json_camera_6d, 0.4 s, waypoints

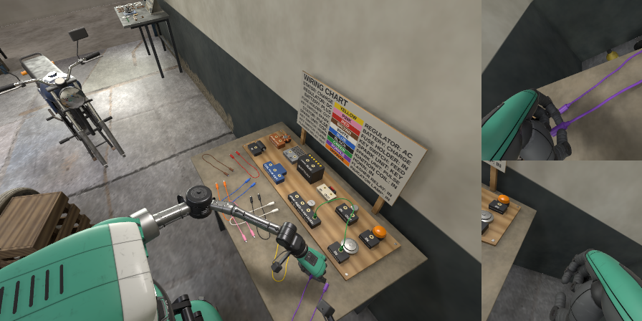R 285 452 589, 7 63 78, 97 -21 8, 6, tips 18 32 105, 18 62 106, 7 43 72, -10 40 64, -21 39 58. L 256 416 894, 16 66 73, -80 -34 49, 0, tips 17 -37 105, 19 -57 107, 7 -45 63, -10 -42 56, -22 -41 51. Base. Camera 984, -8 -69 -72
{"right": {"position": [0.285, 0.452, 0.589], "rotation": [-0.215, -0.750, 0.626, 0.974, -0.210, 0.083], "gripper": 0.006, "thumb": [0.018, 0.032, 0.105], "index": [0.018, 0.062, 0.106], "middle": [0.007, 0.043, 0.072], "ring": [-0.010, 0.040, 0.064], "little": [-0.021, 0.039, 0.058]}, "left": {"position": [0.256, 0.416, 0.894], "rotation": [-0.574, 0.668, -0.473, -0.802, -0.343, 0.488], "gripper": 0.000, "thumb": [0.017, -0.037, 0.105], "index": [0.019, -0.057, 0.107], "middle": [0.007, -0.045, 0.063], "ring": [-0.010, -0.042, 0.056], "little": [-0.022, -0.041, 0.051]}, "base": [0.000, 0.000, 0.000]}

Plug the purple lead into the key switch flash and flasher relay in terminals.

{"right": {"position": [0.286, 0.453, 0.589], "rotation": [-0.213, -0.754, 0.622, 0.975, -0.209, 0.082], "gripper": 0.012, "thumb": [0.018, 0.028, 0.106], "index": [0.017, 0.066, 0.107], "middle": [0.006, 0.044, 0.074], "ring": [-0.009, 0.040, 0.066], "little": [-0.021, 0.039, 0.060]}, "left": {"position": [0.240, 0.354, 0.844], "rotation": [-0.505, 0.803, -0.316, -0.705, -0.173, 0.687], "gripper": 0.000, "thumb": [0.020, -0.052, 0.096], "index": [0.023, -0.041, 0.096], "middle": [0.007, -0.044, 0.064], "ring": [-0.011, -0.044, 0.055], "little": [-0.021, -0.041, 0.051]}, "base": [0.000, 0.000, 0.000]}
